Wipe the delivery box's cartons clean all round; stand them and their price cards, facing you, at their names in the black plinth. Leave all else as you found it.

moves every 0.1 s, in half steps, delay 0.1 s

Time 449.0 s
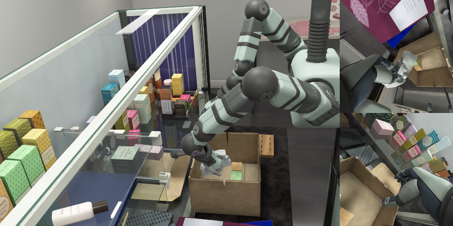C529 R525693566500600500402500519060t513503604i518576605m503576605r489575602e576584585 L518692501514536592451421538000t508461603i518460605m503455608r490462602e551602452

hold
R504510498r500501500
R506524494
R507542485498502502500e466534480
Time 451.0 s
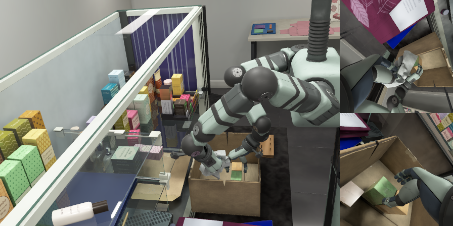C529 R546743545498600492402500520060t513503604i518576605m503576605r489576602e552645573 L518692501514536592451421538000t508461603i518460605m503455608r490462602e551601452

hold
hold
hold
R502498500
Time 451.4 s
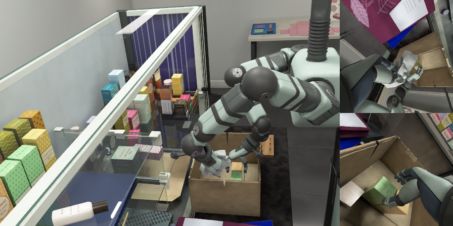C529 R546743545498600492402500520060t513503604i518576605m503576605r489576602e552645573 L518692501514536592451421538000t508461603i518460605m503455608r490462602e551601452

hold
hold
hold
hold
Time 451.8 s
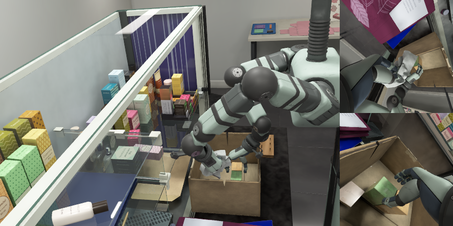C529 R546743545498600492402500520060t513503604i518576605m503576605r489576602e552645573 L518692501514536592451421538000t508461603i518460605m503455608r490462602e551601452

hold
hold
hold
hold
hold
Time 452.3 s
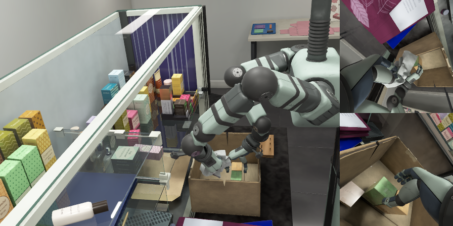C529 R546743545498600492402500520060t513503604i518576605m503576605r489576602e552645573 L518692501514536592451421538000t508461603i518460605m503455608r490462602e551601452

hold
hold
R504506500498498500500e495510512
R504514500e495522518
R502522500500498498500e498528522
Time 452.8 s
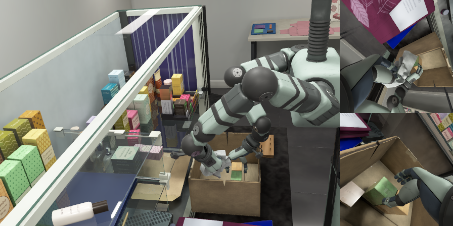C529 R547745545498600491402500520060t513503604i518576605m503576605r489576602e551648575 L518692501514536592451421538000t508461603i518460605m503455608r490462602e551602452

R502528500e499530518
R502530502e501536520
R502528502e503538520
R502528500e503530514
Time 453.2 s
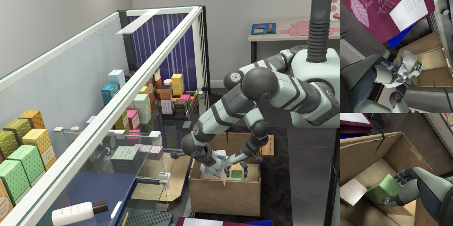C529 R546751545499600491402501519060t513503604i518576605m503576605r489576602e552656579 L518692501514536592451421538000t508461603i518460605m503455608r490462602e551602452

R502526500e505530516
R504520500e505528516
R504516502e503520514
hold
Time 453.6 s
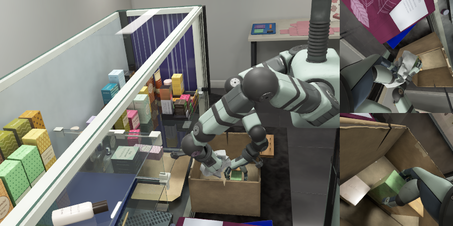C529 R546756544499600491402501519060t513503604i518576605m503576605r489576602e553662582 L518692501514536592451421538000t508461603i518460605m503455608r490462602e551602452

hold
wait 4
Rt500505500i500497500m500497500r500496500
Rt500507500i500495500m500495500r500495500
Rm500495500r500495500
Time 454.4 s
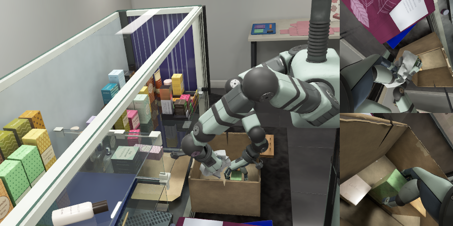C529 R546757545499600491402501519057t513505604i518574605m503574605r489574602e553662582 L518692501514536592451421538000t508461603i518460605m503455608r490462602e551602452

Rt500506500i500495500m500495500r500495500
Rt500505500i500495500m500495500r500495500
Rt500504500i500495500m500495500r500495500
Rt500504500i500495500m500495500r500495500
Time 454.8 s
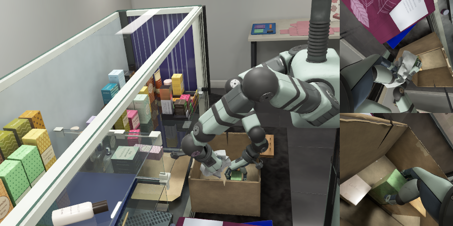C529 R546757545499600491402501519044t513512604i518568605m503568605r489568602e553662582 L518692501514536592451421538000t508461603i518460605m503455608r490462602e551602452

Rt500501500i500499500m500499500r500495500
Rt501512498i500495499m500498499
Rt501524495i499489498m500495498
Rt502531492i499484497m500492498r501496499
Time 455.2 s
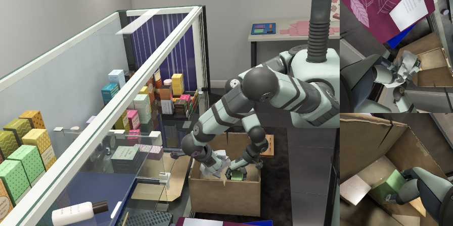C529 R546757545499600491402501519041t513513604i518566605m503566605r489565602e553662582 L518692501514536592451421538000t508461603i518460605m503455608r490462602e551602452

hold
R502494502t501529491i500482496m501490498r501495499
R500488502t501529491
R498474502
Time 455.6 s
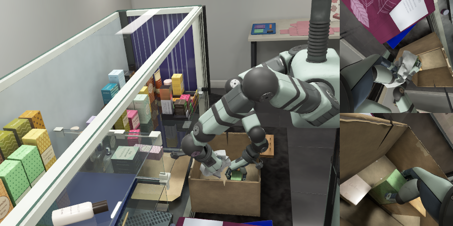C529 R546756545499600491402501519038t514515604i517566605m503566605r490565602e553661582 L518692501514536592451421538000t508461603i518460605m503455608r490462602e551602452

R494454502
R488434503
R480418505e486420503
R474408506e488394497
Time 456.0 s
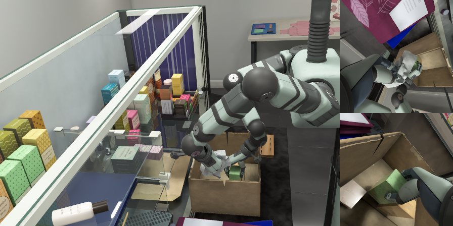C529 R544745545499600491402501519038t514515604i518566605m504566605r490565602e550649583 L518692501514536592451421538000t508461603i518460605m503455608r490462602e551601452

R472402506e496390504 L504498504
R473402508500502500500e505390514 L505498516496498500500
R473406512498504498500e512398527 L508498533490496499500
R474420522493514492500e512422551 L516500553484492497500
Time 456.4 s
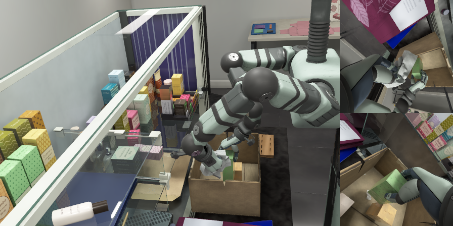C529 R537724547499600491402501520038t514515604i518566605m504566605r490565602e551625586 L518692503513538592451422539000t508461603i518460605m503455608r490462602e551601453

R474440534487526487500 L519500575480488497500
R475460546480540479500 L525496590474486498500
R476476554472554470500 L531494598470484500500
R478480558465560466500 L539484597471484508500
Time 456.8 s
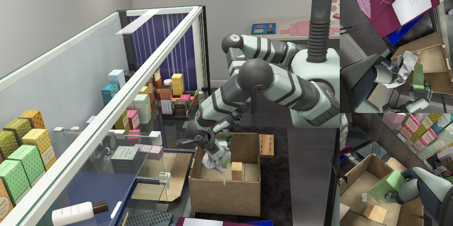C529 R531712554508597478411517542038t514515604i518566605m504566605r490565602e554618604 L523693519506553585446431547000t508462603i518461605m503455608r490462602e549596464

R480476554459562465500 L545474595471482514500
R481466545455560465500 L546466587476480522500
R483456539453554467500 L542460579480480528500
R484454531458544473500e538520577 L529468570486482527500
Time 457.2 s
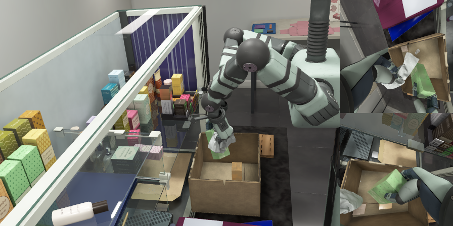C529 R526705564514581443447555564038t514515604i518566605m504566605r490565602e562620627 L531687539487568572448434553000t508462603i518461605m503455608r490462602e554585480

R487460521466532480500e530520556 L514486561492484523500
R491472511479520487500 L502508550495490516500
R494486502490510495500 L491524539
L488528525500498502500
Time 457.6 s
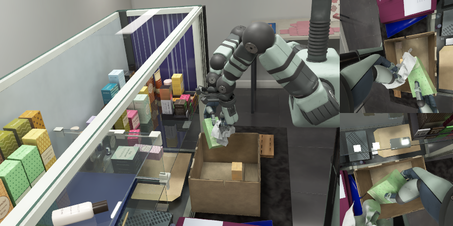C529 R524697568509565424469574559038t514515604i518566605m504566605r490565602e567622636 L534686552470570565453430553000t508462603i518461605m503455608r490462602e556584493

Rt500529491i500483497 L491522515
L499512508
L502504502
hold
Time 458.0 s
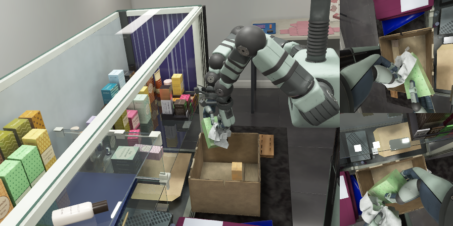C529 R523697568509564424469575559038t513515604i518566605m504566605r490565602e567622636 L532691556469569565453429553000t508462603i518461605m503455608r490462602e553586497

hold
hold
hold
R502498498
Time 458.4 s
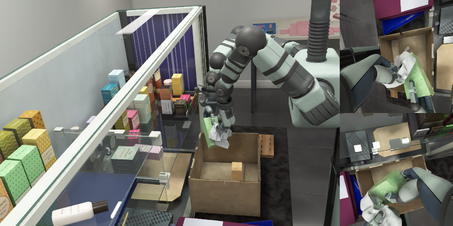C529 R523697568509564424469574559038t513515604i518566605m504566605r490565602e567622636 L531691556469569565453429553000t508462603i518461605m503455608r490462602e553587497

R502498496 L502498496
hold
hold
hold
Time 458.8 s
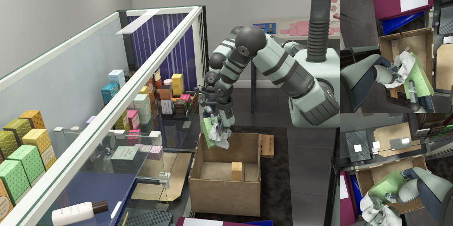C529 R523697568509564424469574559038t513515604i518566605m504566605r490565602e567622636 L531691555469569565453429553000t508462603i518461605m503455608r490462602e553586496

hold
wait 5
L502502500
L500504502
L498506504
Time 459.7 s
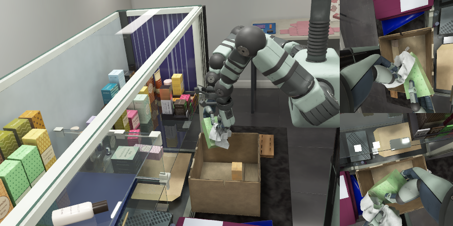C529 R523697568509564424469574559038t513515604i518566605m504566605r490565602e567622636 L531691556469569565453429553000t508462603i518461605m503455608r490462602e553587497

L498506504500502500500
L498506504
L498506504
L498506504500500498500
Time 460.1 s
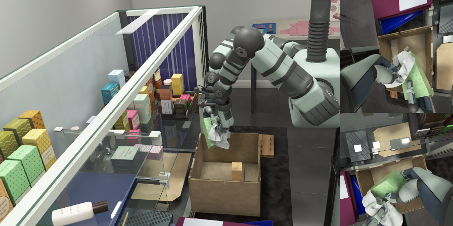C529 R523697568509564424469574559038t513515604i518566605m504566605r490565602e567622636 L530693557470569565453429553000t508462603i518461605m503455608r490462602e552588499

L498508504
L498508504500502500500
L498506504
L498506504
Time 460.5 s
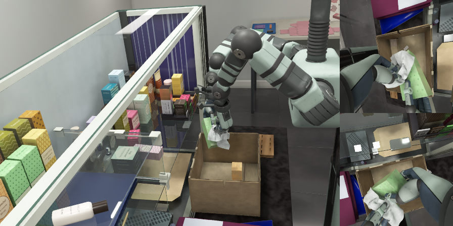C529 R523697568509564424469574559038t513515604i518566605m504566605r490565602e567622636 L529695558471570565453430554000t508462603i518461605m503455608r490462602e551590500

L498506504502500498500
L496506504
L502496496500500502500
hold
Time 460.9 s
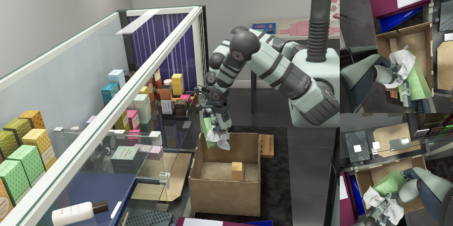C529 R523697568509564424469574559038t512515604i518566605m504566605r490566602e567622636 L529695559471570566453430554000t508462603i518461605m503455608r490462602e550591500

hold
hold
hold
hold
hold
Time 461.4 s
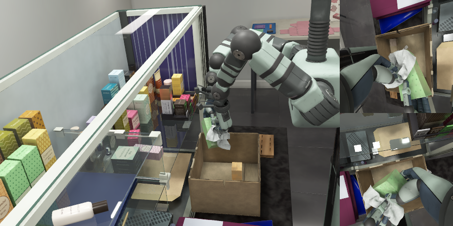C529 R523697568509564424469574559038t512515604i518566605m504566605r490566602e567622636 L529695559471570566453430554000t508462603i518461605m503455608r490462602e550590500

hold
hold
Rt503529491r500495499
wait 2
L503508490500500498500
